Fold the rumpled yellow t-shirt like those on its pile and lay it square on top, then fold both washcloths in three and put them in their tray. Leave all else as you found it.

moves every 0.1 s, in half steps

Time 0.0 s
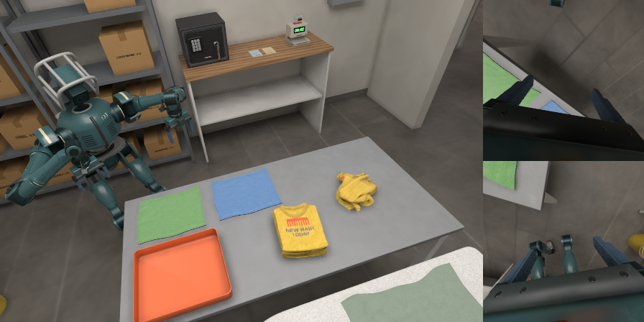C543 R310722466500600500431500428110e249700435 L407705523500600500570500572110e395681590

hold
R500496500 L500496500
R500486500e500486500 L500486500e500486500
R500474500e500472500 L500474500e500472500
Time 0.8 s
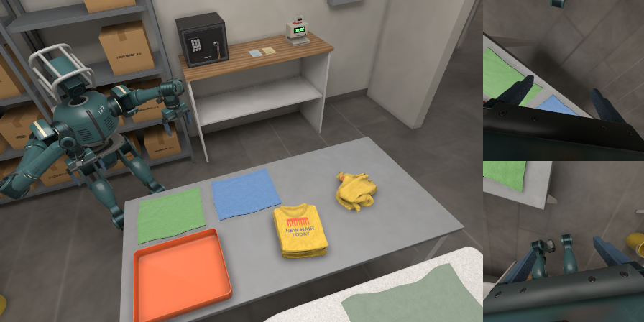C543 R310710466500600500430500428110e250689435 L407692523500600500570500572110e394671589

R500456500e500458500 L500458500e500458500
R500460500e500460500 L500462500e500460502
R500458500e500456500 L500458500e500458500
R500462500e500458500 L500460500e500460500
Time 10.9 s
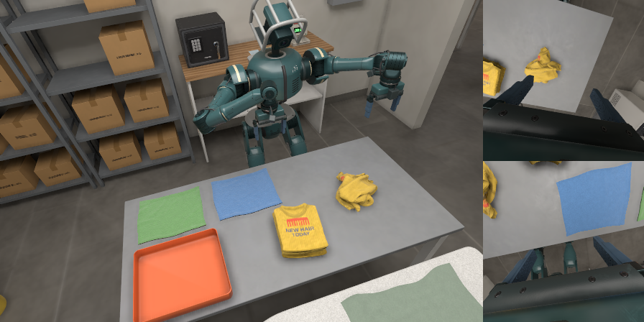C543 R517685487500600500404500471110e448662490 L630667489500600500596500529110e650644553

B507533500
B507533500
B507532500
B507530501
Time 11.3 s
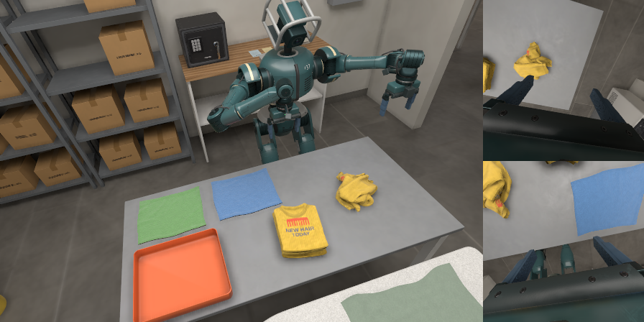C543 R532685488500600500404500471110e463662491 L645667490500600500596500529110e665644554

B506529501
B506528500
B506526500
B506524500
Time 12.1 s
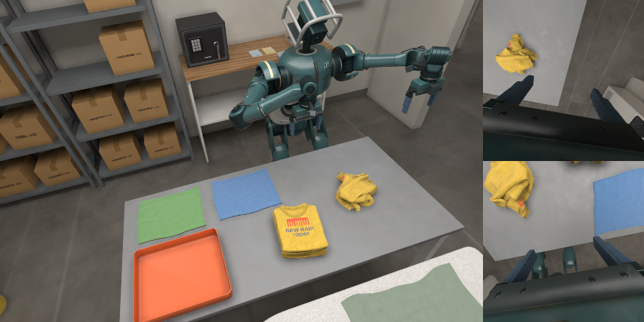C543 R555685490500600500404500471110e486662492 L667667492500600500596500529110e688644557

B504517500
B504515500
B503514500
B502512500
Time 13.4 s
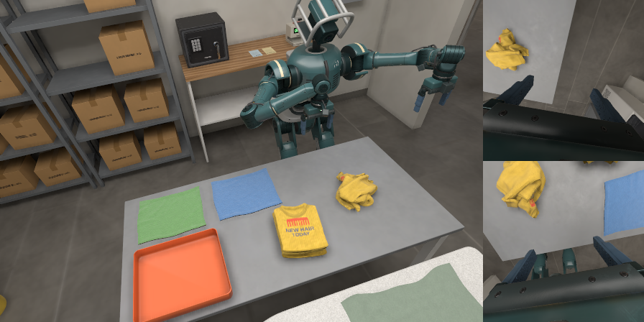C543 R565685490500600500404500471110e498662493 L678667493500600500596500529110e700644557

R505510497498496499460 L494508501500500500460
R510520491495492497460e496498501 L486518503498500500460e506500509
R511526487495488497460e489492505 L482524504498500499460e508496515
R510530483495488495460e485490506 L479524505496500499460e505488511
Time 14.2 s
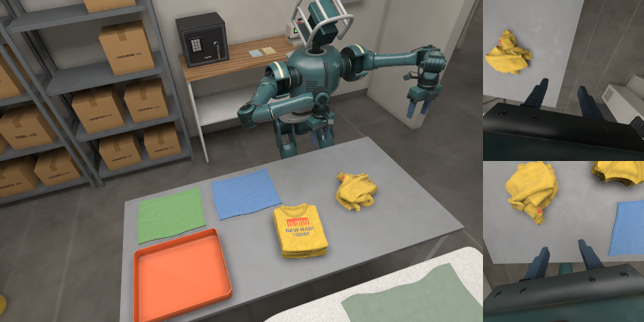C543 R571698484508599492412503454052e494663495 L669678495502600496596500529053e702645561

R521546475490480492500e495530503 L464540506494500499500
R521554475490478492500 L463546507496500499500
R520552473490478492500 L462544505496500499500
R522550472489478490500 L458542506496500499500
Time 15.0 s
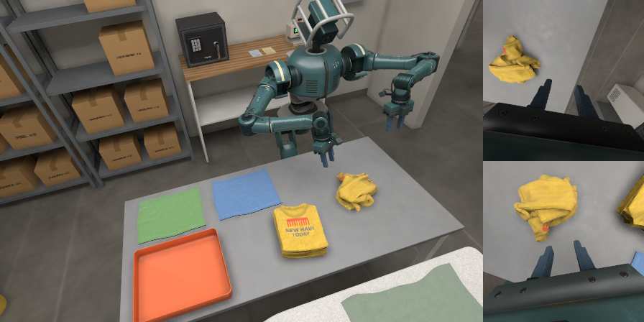C543 R579718472524595482431503428040e493675496 L653696498503599488596500529045e701652558

R521544477490480492500 L467538510496500499500
R518540479490482494500 L469534507496500499500
R517536484492486494500 L472530504
R513532487494488493500 L474528504498500499500
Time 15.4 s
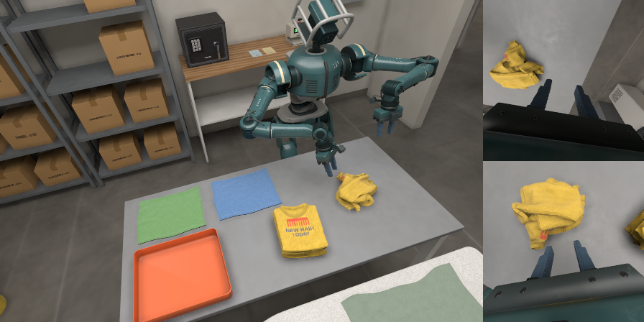C543 R584729467532592479443501418040e494679497 L645705499505599485596500529045e700655556

R511526487495488495500 L478524503
R509520488495490497500 L484518502498500500500
R505512495 L490512502
R501504498498498499500
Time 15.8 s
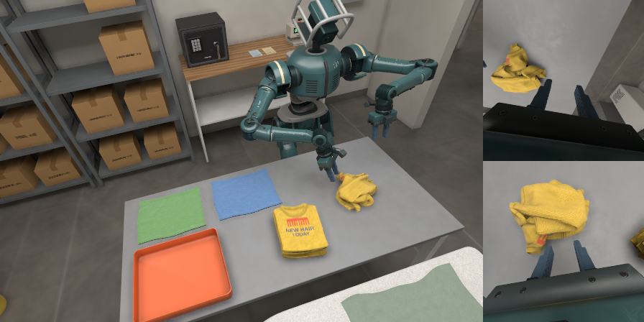C543 R586734465536591479449500414040e494682498 L641709500505599484596500529045e699656553

R500500500
hold
hold
R500504500
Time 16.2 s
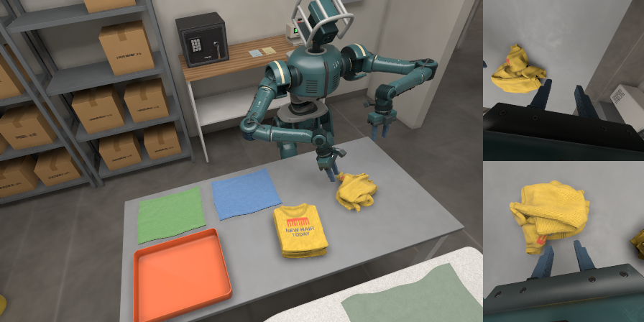C543 R586734465536591478449500414040e494682498 L641710500505599484596500529045e699656553

R502508500
R504512499
R504512499
R502510500
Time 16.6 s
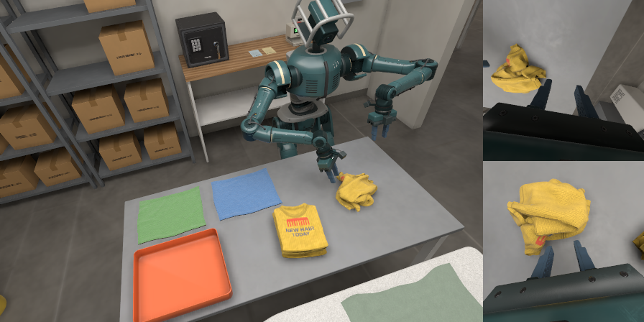C543 R587736465536591478449500414040e495683498 L641709500505599484596500529045e699656554

R502510500
R502510500
R503510497
R503510497
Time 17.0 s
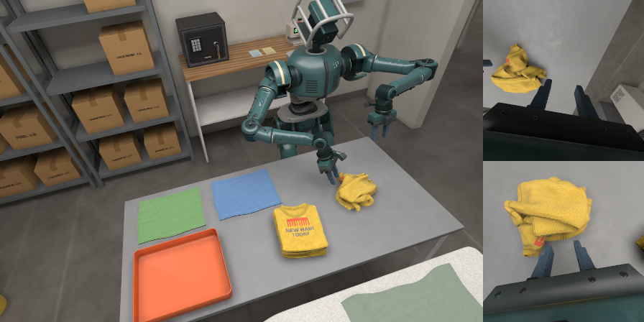C543 R587738464536591478449500414040e496684498 L641709500505599484596500529045e699656554

R501510498502502500500
R501510498
R504510499500500500500
R506510499
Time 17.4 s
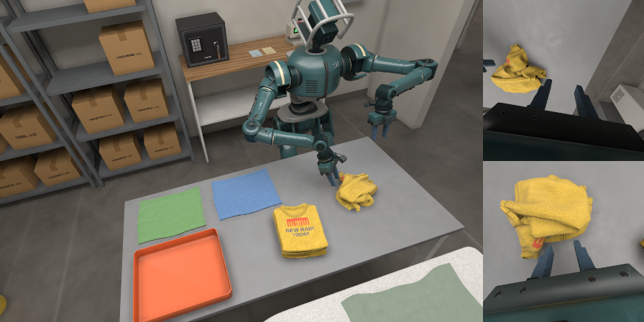C543 R588740464536591479449500414040e496685498 L641709500505599484596500529045e699656554

R506510499
R504512499
R504512499
R503512497
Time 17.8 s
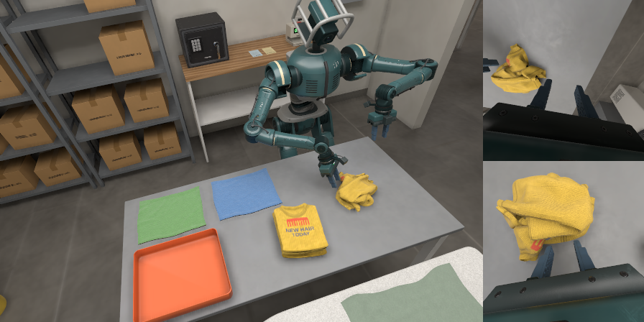C543 R589743464536591479449500414040e498686498 L641709500505599484596500529045e699656554

R503510497
R506510499
R506510499
R504510499
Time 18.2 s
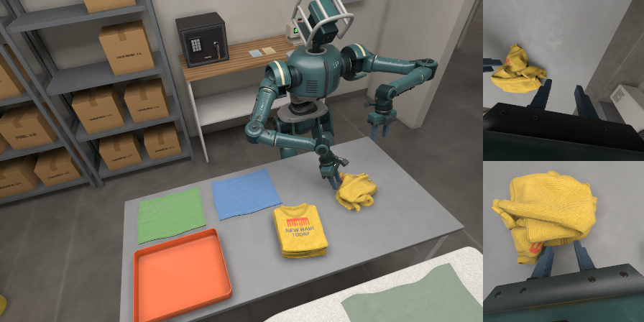C543 R590745463536591479449500414040e499687498 L641709500505599484596500529045e699656554

R504510499
R505510497
R505510497
R504510499
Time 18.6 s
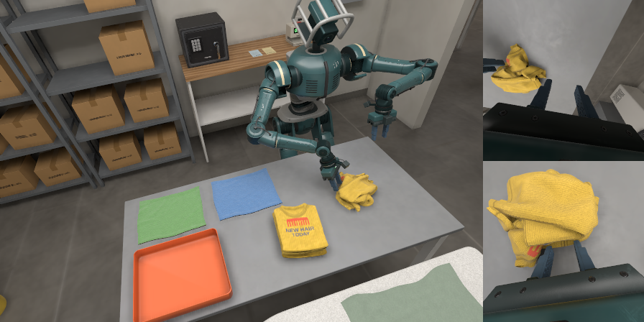C543 R591748463536591479449500414040e500688497 L641709500505599484596500529045e699656554

R504510499
R505510497
R505510497
R503510497
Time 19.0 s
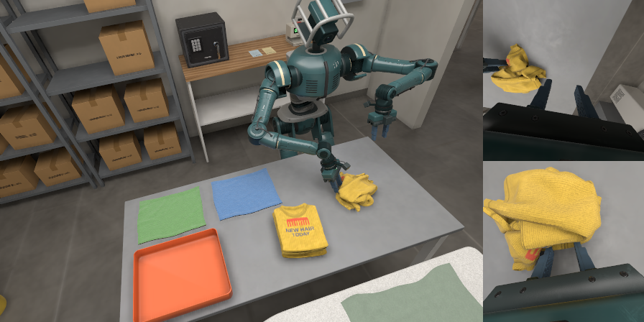C543 R592750462536591479449500414040e502689497 L641709500505599484596500529045e699656554

R503510497
R505510497
R505510497
R503510497
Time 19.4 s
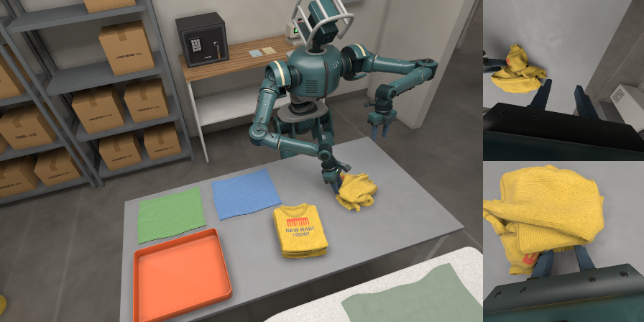C543 R593752461536591479449500414040e503690497 L641709500505599484596500529045e699656554

R504508499
R504508499
R504510499
R500500500
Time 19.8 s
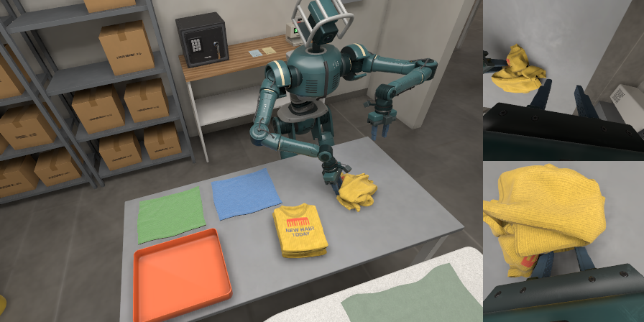C543 R594753461536591478449500414040e504691497 L641709500505599484596500529045e699656553

hold
hold
hold
hold
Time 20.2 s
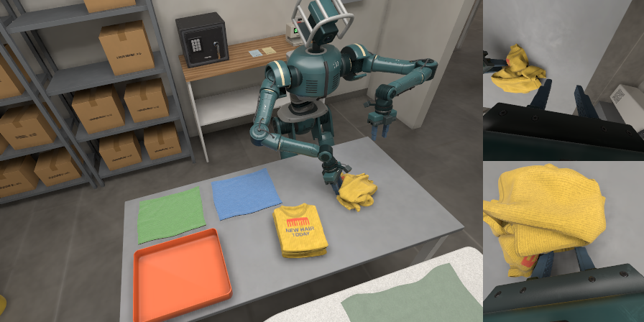C543 R594753461536591478449500414040e504691497 L641709500505599484596500529045e699656554

hold
R498500500
R498502500
R500504500
R502506500
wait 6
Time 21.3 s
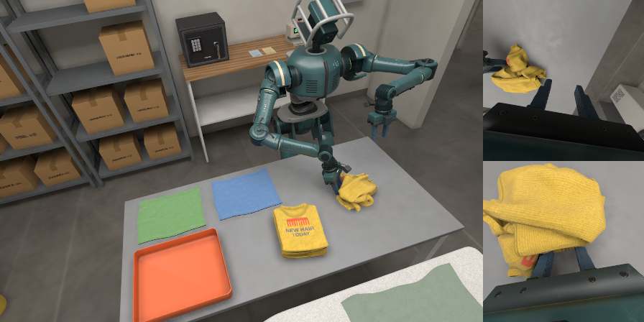C543 R594753461536591478449500414040e504691497 L641709500505599484596500529045e699656554

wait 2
R502506500500500500490
R502506500500500500490
R502506500500500500490
R501506498500500500490
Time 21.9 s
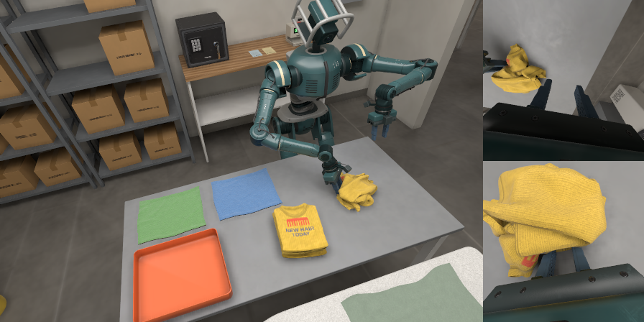C543 R594753461536591478449500414030e504691497 L641709500505599484596500529045e699656554

R501506498500500500490
R500506498500500500490
R500506498500500500490
R500506498500500500493
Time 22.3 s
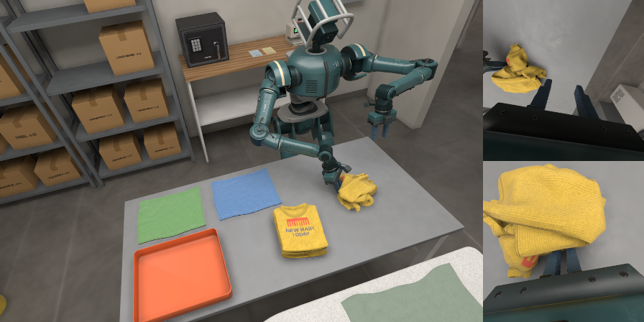C543 R594753461536591478449500414008e504691497 L641709500505599484596500529045e699656554

R500506500500500500494
hold
hold
hold
hold
hold
R502506500
hold
hold
hold
hold
hold
hold
hold
R500506500
hold
hold
hold
hold
hold
hold
hold
hold
R502506500
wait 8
R500506500
hold
hold
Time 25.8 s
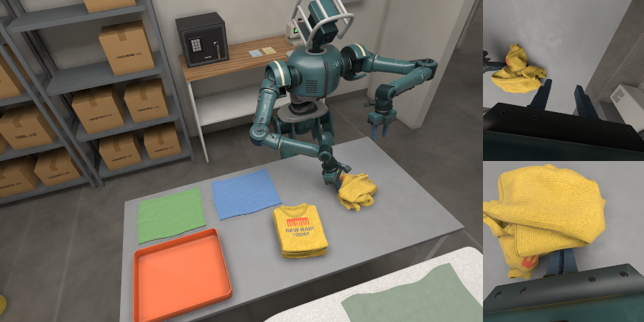C543 R594753461536591478449500414005e504691497 L641709500505599484596500529045e699656554

hold
hold
hold
hold
hold
R502506500
hold
hold
hold
hold
hold
hold
hold
R500506500
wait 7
R494500501502502501500
R489498505502504501500
R485494506502504501500
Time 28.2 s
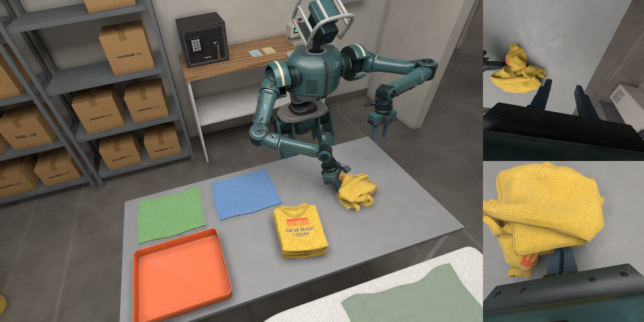C543 R593753461536591478447500415005e503690498 L641710500505599484596500529045e699656554

R483490506502506501500
R479486507501508504500
R478486509501506504500
R476486510503506503500
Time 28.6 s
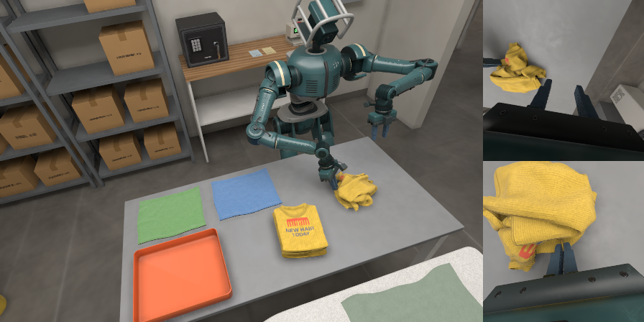C543 R588750463533592478444500417004e499689498 L641709500505599484596500529045e699656554

R473488508503508503500
R474490510503510503500
R470492511505512503500
R470492511505512505500
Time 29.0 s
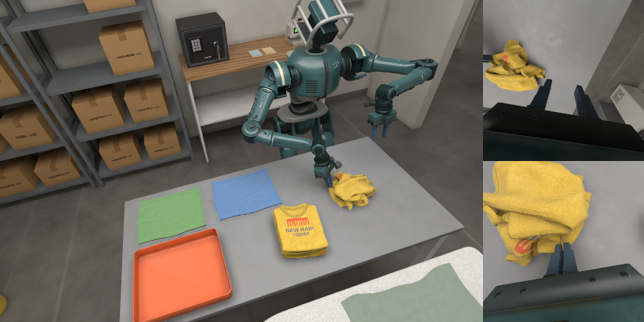C543 R583748465529593478438501421004e495687499 L641709500505599484596500529045e699656554

R468492512505514505500
R470490513505514505500
R469490515505514505500
R469492515505514505500
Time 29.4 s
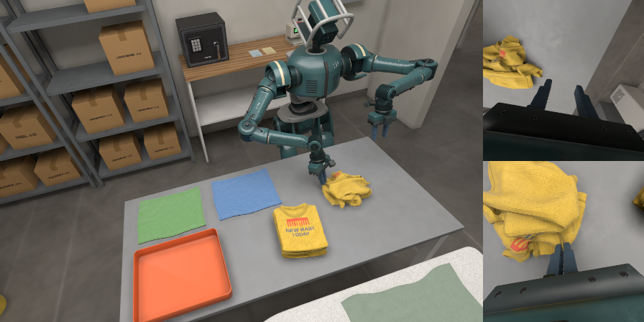C543 R575746468523595479429501429004e491685501 L641709500505599484596500529045e699656554

R468492514507514504500
R470494513507514504500
R472496513505514505500
R475494514505514505500
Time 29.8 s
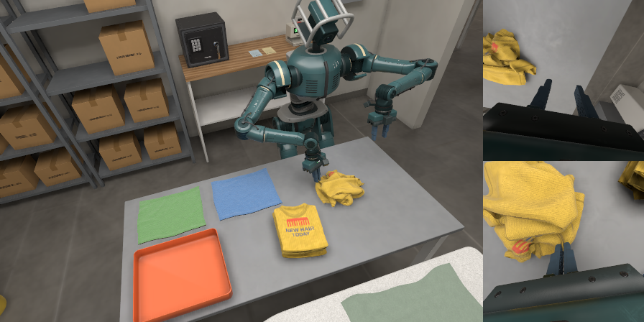C543 R568744471517597481422502437004e487684502 L641709500505599484596500529045e699656554

R472494511505514505500
R474494510505512505500
R476496512505512505500
R478496513503512503500
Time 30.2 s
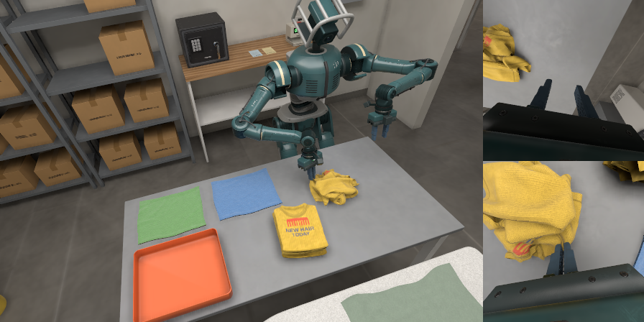C543 R562743474512598483416501446004e484682504 L641709500505599484596500529045e699656554

R480496513503510503500
R483496508505508503500
R485498506505508503500
R487498505502508501500
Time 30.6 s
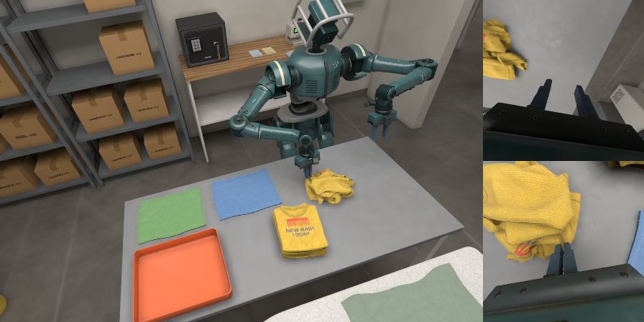C543 R558742476509599485412500452004e482681505 L641709500505599484596500529045e699656554

R491498504500506502500
R494500501
hold
hold
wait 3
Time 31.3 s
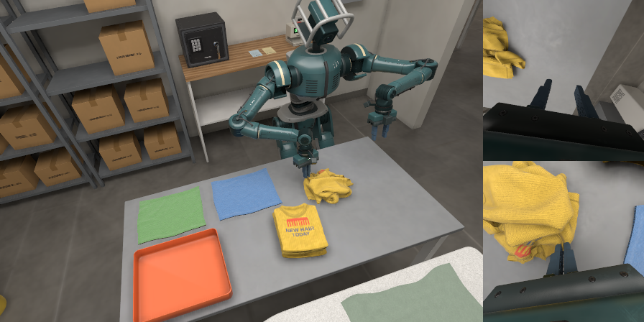C543 R557742477507599485411500454004e481681506 L641709500505599484596500529045e699656554

L496502499500496502490
R502500501501500498500 L491504498501492504500
R500500500 L489504496501490506500
L488506494501488506500
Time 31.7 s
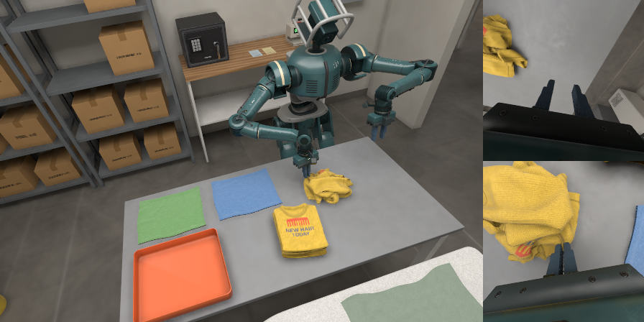C543 R557742476508599486411501454004e481681506 L639710499503599485594503535035e698657553

R500498500501500498500 L488508494500486508500
R500498502 L485508495500484508500
R500500502501500498500 L483508496502484508500
R500500500503500497500 L481508496502484510500
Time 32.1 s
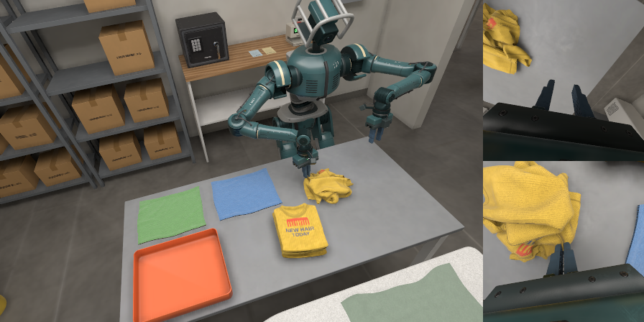C543 R557742477510599487411503454004e480681506 L636712498498599486588508546035e697659551

L480508494500482510500
R500500500501500498500 L480510494500480510500
R499500502 L480510494503478512500
R499500502503500497500 L478512493503478512500
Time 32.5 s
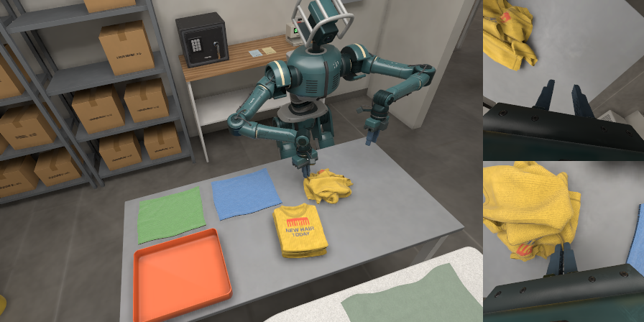C543 R557742477512599489411505454004e479681507 L631714497492599486579515560035e696661550

L476514493501478512500
R500500500501500498500 L476516495501476512500
R500500500503500495500 L474514496501476514500
L472514494501476514500
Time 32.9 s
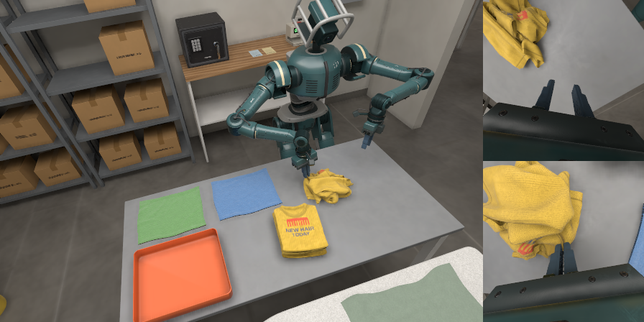C543 R557742477515599491412509454004e479681507 L625718496485598485565521573035e695664548

R500502498501498498500 L472516492501474514500
R501502498503498497500 L472516494501474514500
R500500500503500495500 L472516494503474514500
R500498500503500495500 L470514493503474514500
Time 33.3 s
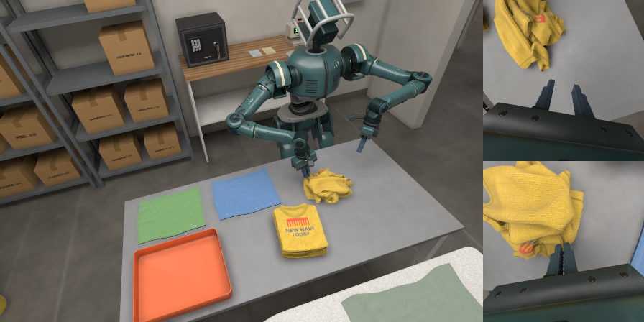C543 R557742477517598493412512454004e478681508 L619721494478596483546525585035e693668547

L469516491501474514500
R500500500501500498500 L469516489501474514500
R500500500503500495500 L469518491501474514500
R500500500503500495500 L469518491501474512500
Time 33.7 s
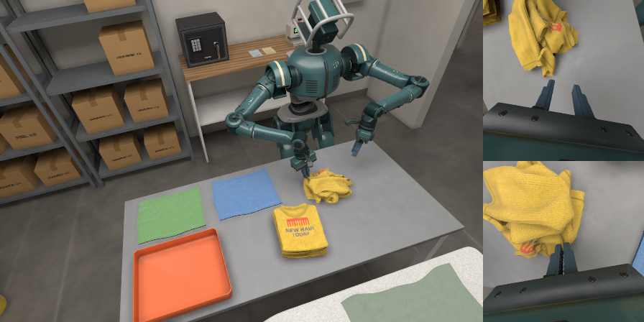C543 R557742477520598495413516454004e477681508 L612725492472594479525528593035e691673545

R500500500503500495500 L469518491505478511500
R499500502503500495500 L471518490509480512500
R498500500503500495500 L469518491511482512500
R500500500503500493500 L472518492512484509500
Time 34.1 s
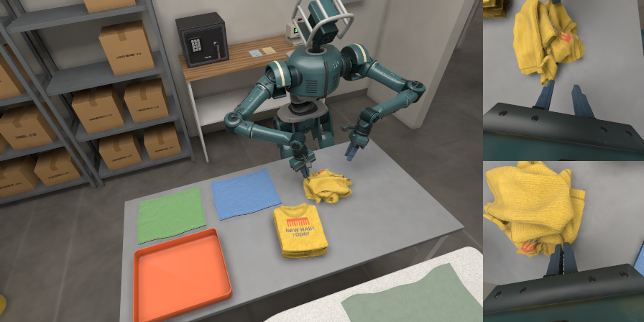C543 R557742477524597497413520454004e476680509 L605729490467592481508523597035e687677542

R500500500503500493500 L472518492512484509500
R500500500503498493500 L472518492511486510500
R500500500503498495500 L474518494511486510500
R500502500503500495500 L476518495511486510500e484512491
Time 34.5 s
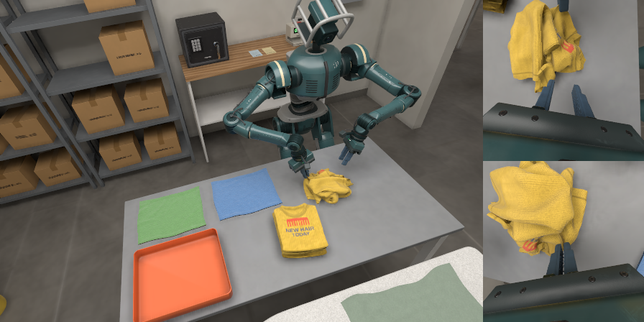C543 R557742477528596499415524454004e475680510 L600733488463592485497515599035e682681540

R500500500501500496500 L480516492511488510500e486508493
R500500500501500496500 L480514492510488508500
R500500500503500495500 L480514494508488506500
R500502500503500495500 L481514496508490506500
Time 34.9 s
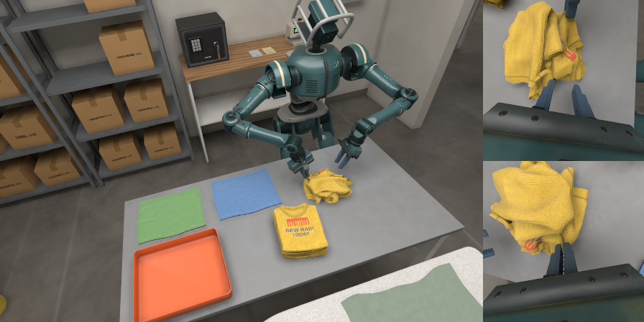C543 R557742477531595501416528454004e474680511 L595736487458590488486506599035e679683538

R500500500501500496500 L481512496508492506500
R500500500501500496500 L485510495506492507500
L487508497505492505500
R500500500500500498500 L489508496505494503500
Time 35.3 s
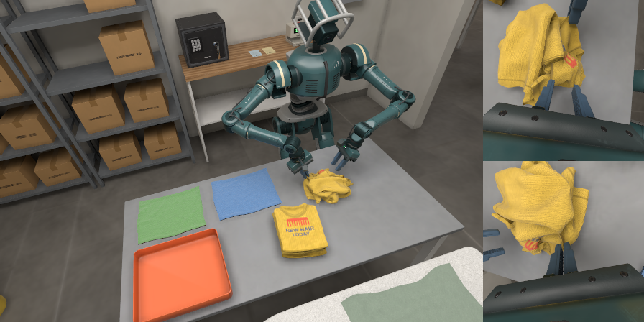C543 R557742477534594502416531454004e473680512 L591739486455589490480500598035e676686537

hold
hold
hold
L500502500
L500508500
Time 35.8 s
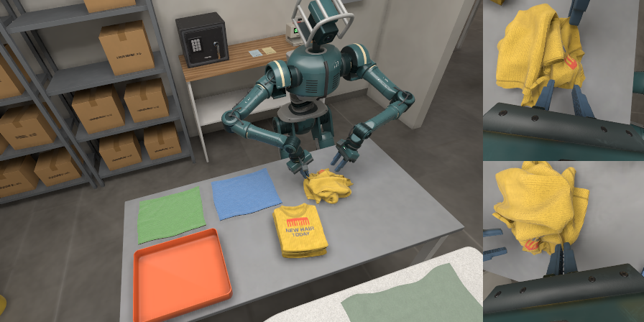C543 R557742477534594501417531454004e473680512 L591739486454588490479500598035e675686537

L500512500
L500512500500498502500
L500512500
L500510500
